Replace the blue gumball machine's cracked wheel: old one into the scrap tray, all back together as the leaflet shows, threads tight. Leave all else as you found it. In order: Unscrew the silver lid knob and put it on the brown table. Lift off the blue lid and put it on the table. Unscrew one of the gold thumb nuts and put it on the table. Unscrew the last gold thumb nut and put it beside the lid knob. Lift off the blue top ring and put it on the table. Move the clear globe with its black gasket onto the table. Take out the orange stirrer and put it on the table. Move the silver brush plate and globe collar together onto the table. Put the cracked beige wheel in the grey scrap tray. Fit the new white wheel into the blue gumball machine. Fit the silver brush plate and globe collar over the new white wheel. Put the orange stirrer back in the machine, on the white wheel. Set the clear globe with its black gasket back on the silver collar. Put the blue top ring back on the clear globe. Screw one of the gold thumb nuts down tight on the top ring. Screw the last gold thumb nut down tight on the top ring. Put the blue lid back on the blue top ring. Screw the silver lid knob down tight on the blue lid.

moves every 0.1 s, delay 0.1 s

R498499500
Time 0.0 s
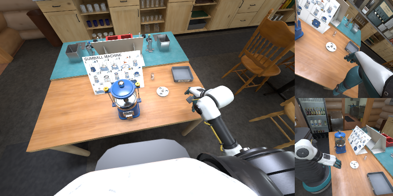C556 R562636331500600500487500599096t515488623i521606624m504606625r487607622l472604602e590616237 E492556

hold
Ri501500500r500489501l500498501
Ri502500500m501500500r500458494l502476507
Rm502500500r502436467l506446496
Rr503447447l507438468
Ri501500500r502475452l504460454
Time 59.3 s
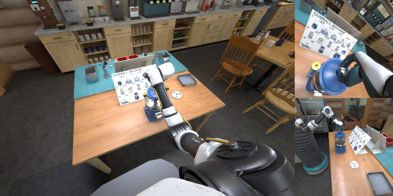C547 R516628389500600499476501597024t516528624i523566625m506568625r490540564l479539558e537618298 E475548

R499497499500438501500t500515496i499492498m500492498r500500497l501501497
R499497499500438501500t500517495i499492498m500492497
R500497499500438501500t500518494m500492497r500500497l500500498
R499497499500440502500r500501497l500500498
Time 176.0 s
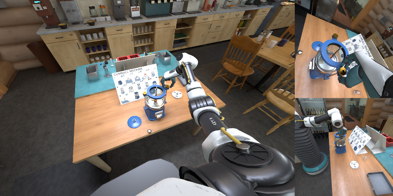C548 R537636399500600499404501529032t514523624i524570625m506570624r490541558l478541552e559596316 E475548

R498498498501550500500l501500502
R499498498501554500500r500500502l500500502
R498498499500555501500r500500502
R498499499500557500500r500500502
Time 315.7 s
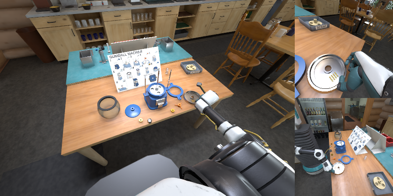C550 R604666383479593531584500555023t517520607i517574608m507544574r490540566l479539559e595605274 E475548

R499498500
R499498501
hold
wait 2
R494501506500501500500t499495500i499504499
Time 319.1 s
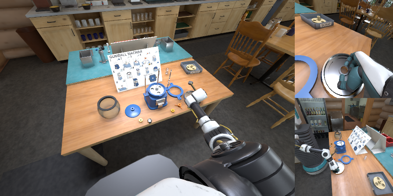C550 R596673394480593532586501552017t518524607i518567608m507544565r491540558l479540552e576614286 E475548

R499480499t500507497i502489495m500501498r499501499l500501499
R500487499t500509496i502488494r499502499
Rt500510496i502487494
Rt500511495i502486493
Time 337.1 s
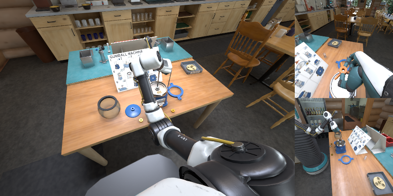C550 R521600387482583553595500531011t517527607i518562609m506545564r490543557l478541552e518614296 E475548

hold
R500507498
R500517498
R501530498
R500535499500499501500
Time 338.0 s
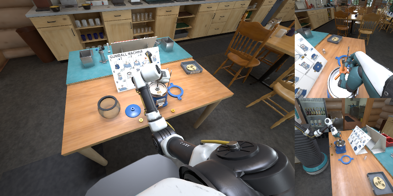C550 R521618387481583553595501532011t517527607i518562608m506545564r490543557l478541552e522621287 E475548

R499533499m500500501
R500524498
R500515498
R500510498
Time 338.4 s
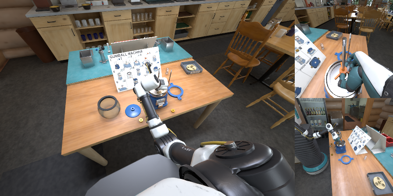C550 R521632387481583553595501532011t517527607i518562608m506545564r490543557l478541552e524624282 E475548

R500505499
hold
hold
hold
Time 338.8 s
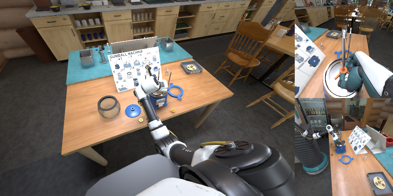C550 R521635387481583553595501532011t517527607i518562608m506545565r490543557l478541552e525625281 E475548

Rt500501499i500498499
Rt499500500i500499500
Rt500498500i500502500
R499496499500500499500t500495500i500504500
R499489499t499490500i499512499m500499502r500500502l500500502
R498479498500499500500t498490500m500499505r500498503l500499504
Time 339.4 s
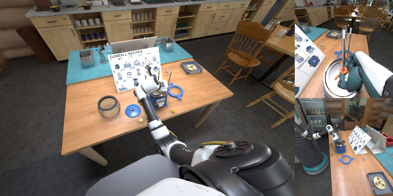C550 R521635387481583553595501532014t517525607i518564608m506545565r490543557l478541552e525625281 E475548

R500471494500496499500t499497500m500499507r500499503
R503469488499491498500m500500506r500497504l501498504
R508475479497483496500m500500505r500498504
R511482472496475495500l501499503
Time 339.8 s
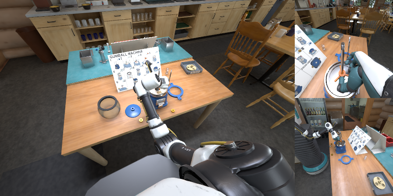C550 R521626385480584551593500537026t516518607i517575607m506544571r490541561l478540556e525624282 E475548

R508487468496471494500r500500502
R501487469497470494500r500500502
R490491473499470493500l500500501
R481494477501470493500r500501501
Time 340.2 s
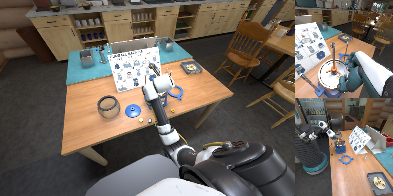C550 R524621374470588538574496567025t516519607i517575607m506544574r490539564l479539559e536628276 E475548

R472497481502470493500r500501501
R466496485502470493500
R462497486502470492500
R460497487503470492500
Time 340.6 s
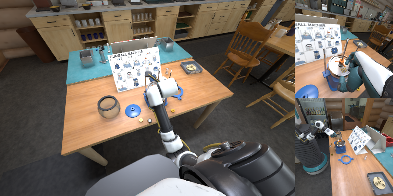C550 R514620366466590526541489591025t516519607i517575607m506544574r490540566l478539560e536630270 E475548

R459498486503470493500
R460498487502470493500
R462499489502470493500
R462501491502470493500
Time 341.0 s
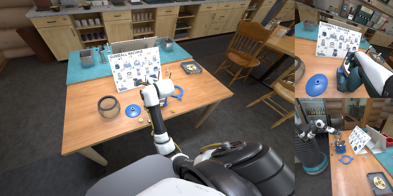C550 R499620361467593516501484599025t516519607i517575607m506544574r490540566l478539560e526629268 E475548

R462504493503470493500
R462505494503470493500
R462508495504470494500
R462509497505470496500
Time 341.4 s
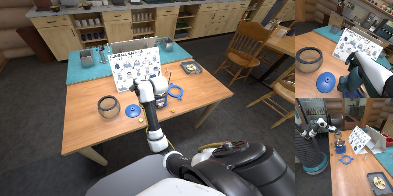C550 R485621358472596506461483590025t516519607i517575607m506544574r490540566l478539560e519627271 E475548

R463512499507470498500
R464514500507471499500
R465516502508471500500
R465517503507471500500
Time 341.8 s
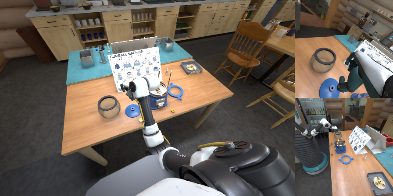C550 R471626357475597503428479566025t516519607i517575607m506544574r490540566l478539560e516625275 E475548

R466518506508470500500
R467518507508471499500
R472516507507475499500
R478511505505481500500
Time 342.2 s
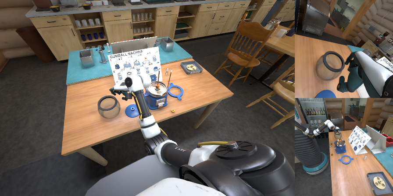C550 R457634360475597503408475530025t516519607i517575607m506544574r490540566l478539560e513621282 E475548

R487506502503489500500
hold
R500499499500499500500
hold
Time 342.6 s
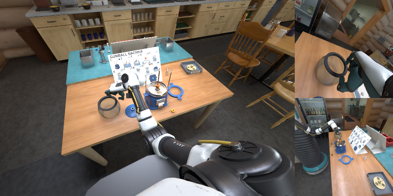C550 R452637361475597503404474512025t516519607i517575607m506544574r490540566l478539560e511617287 E475548

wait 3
Ri500500501
Rt501498503i500503506m500500504
Rt503491512i501513515m499504522
Rt501480517i504523516m498526543
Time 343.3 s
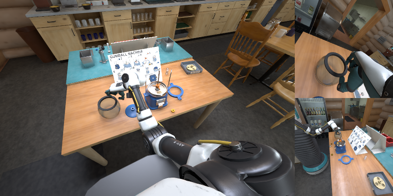C550 R452637361474597502404474512026t516519607i517576609m506544575r490540566l478539560e512617288 E475548

Rt498473513i505524511m499552546
Rt498478505i505514503m499557529
Rt498487500i504505501m502541509
Rt499495499i503503500
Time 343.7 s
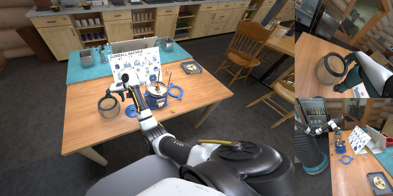C550 R452637361474597502404474512088t516493624i521603625m505588626r490540566l478539560e512617288 E475548

hold
Rt499508501i500496500m501496499
R499502496t500512502i500488501m500488500
R499505492t500515501m500488500
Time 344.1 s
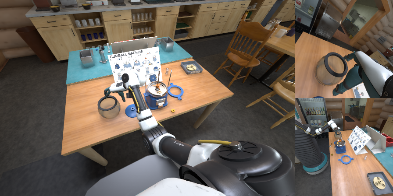C550 R452637361474597502404474512096t515489623i524603625m506605625r490540566l478539560e512617288 E475548

R499509490t500512500i500494499m500487500
R499509490t500510500i500493499m500488500
R499511492t500512500i500490500m500488500
R500513494t500513500i500490500m500488500
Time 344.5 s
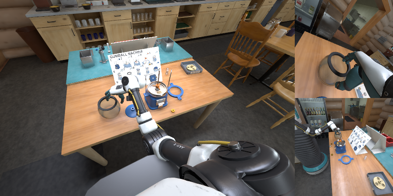C550 R452641359474597502404474512069t515506625i524591626m506589625r490540566l478539560e512619285 E475548

R500514496t500511500i500489500m500488500
R500513498t500509500i500489500m500488500
R500508498t500507500i500488500m500495500
Rt500502500i500494500m500496500
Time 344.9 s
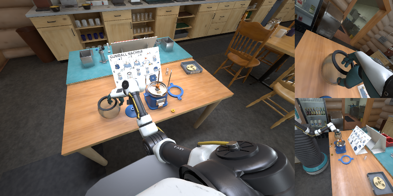C550 R452646357474597502404474512041t515519625i524577626m506574625r490540566l478539560e512620283 E475548

Rt500503500i500496500
Rt500506499i500496499m500495499l501500499
Rt500502500i500499500m500499500l501500500
Rt501511497i499493498m500494498r500500499l500500499
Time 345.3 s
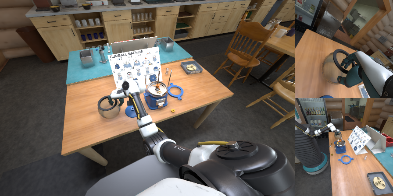C550 R452647357474597502404474512031t515524625i524570626m506569625r490540566l479539560e513620282 E475548

Rt500504500i500495500m500496500r500500501l500500501
hold
Rt499500501i501498501m500497501r500500501
Rt499502501i500496501m500496501
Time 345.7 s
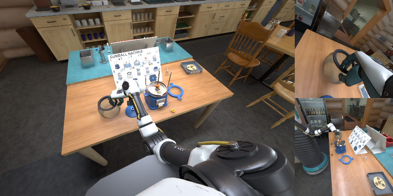C550 R452647357474597502404474512019t515530624i524564625m506564625r490540567l479539560e512620282 E475548

Rt500503500i500495500
Rt500504500i500494500m500495500
Rt500505500i500493500m500495500
Ri500499500m500495500
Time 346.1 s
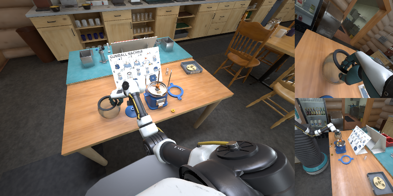C550 R452647357474597502404474512011t515533624i524559626m506559625r490540567l479539560e512620282 E475548

Rt500504500m500495500
Rt501511496i498491497m500494497r500500499l500500499
Rt504529487i496481493m499486492r500500497l500500497
R500499499t507543474i494473488m498478486l501500497
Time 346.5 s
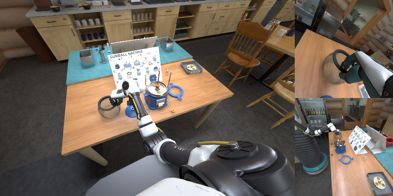C550 R452647357474597502404474512005t515536624i524557626m506556626r490540566l479539560e512620282 E475548

Rt507545471i494474486m498478485r500500497
Ri494473486m498477485r500500497l501501497
Rr500500497
R500495499501500503500r500500497
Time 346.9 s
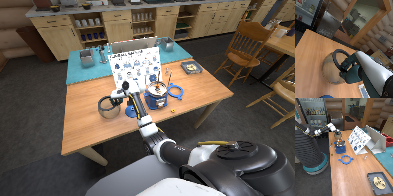C550 R452647357474597502404474512002t515538624i524555626m507556625r490540562l479540556e513620282 E475548

R501488498502500508500r500500497l500500498
R501481499502500510500
R500475499501500507500m497476485r500501497l500500498
R499477499
